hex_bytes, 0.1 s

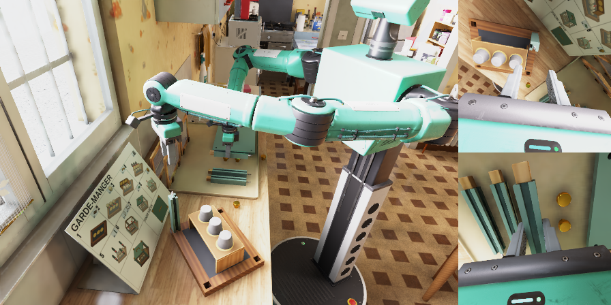R 24 744 1097, 0 100 0, 9 0 100, 25. L -160 485 691, 0 100 1, -52 0 86, 40. Base. Camera 837, 2 56 83, 100 -4 0

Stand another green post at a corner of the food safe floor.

8027FC7D9800800800FF2800800800800800800A38800800800
